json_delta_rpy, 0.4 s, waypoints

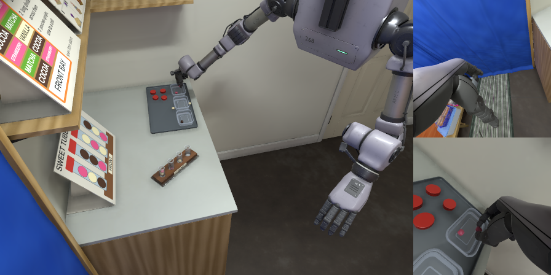R 123 -779 56, 0 0 -100, -38 -92 0, 3, tips 15 34 124, 22 60 126, 5 44 67, -12 41 59, -27 39 54. L 457 313 314, 0 0 -100, -100 0 0, 96, tips 15 12 123, 26 -105 124, 5 -106 125, -16 -106 122, -40 -102 103. Base. Camera 1023 394 1040, -50 -52 -70, -72 69 0

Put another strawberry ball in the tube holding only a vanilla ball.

{"right": {"position": {"x": 91.0, "y": 108.7, "z": 22.8}, "rotation": {"roll": 0.1, "pitch": 0.0, "yaw": 0.0}, "grip": 0.00, "thumb": {"thumb_x": 1.1, "thumb_y": 5.5, "thumb_z": -1.7}, "index": {"index_x": 0.1, "index_y": -4.5, "index_z": -1.9}, "middle": {"middle_x": 0.0, "middle_y": 0.0, "middle_z": -0.1}, "ring": {"ring_x": 0.2, "ring_y": -0.2, "ring_z": 0.3}, "little": {"little_x": 0.2, "little_y": 0.1, "little_z": -0.1}}, "left": {"position": {"x": -0.1, "y": -0.1, "z": -0.1}}, "base": {"forward": 0.0, "left": -0.1, "turn_left": 0.0}}
